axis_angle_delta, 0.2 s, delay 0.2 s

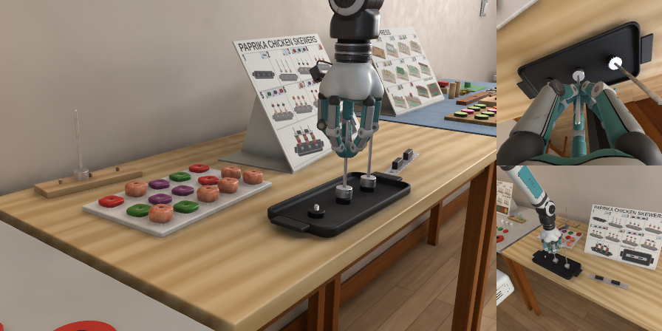R 480 6 101, 0 0 -100, -97 -25 0, 0, tips 0 -9 145, 6 -3 144, 4 5 143, -5 5 144, -8 -5 144. Base. Camera 53 787 334, 61 -74 -29, -77 -64 0

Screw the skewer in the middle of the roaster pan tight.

position: 0.1 0.0 0.2; gripper: 0.2; thumb: 0.0 -0.1 0.0; index: 0.1 0.0 0.0; middle: 0.1 0.1 0.0; ring: -0.1 0.2 0.0; little: -0.2 -0.1 0.0
base: 0.0 0.0 0.0
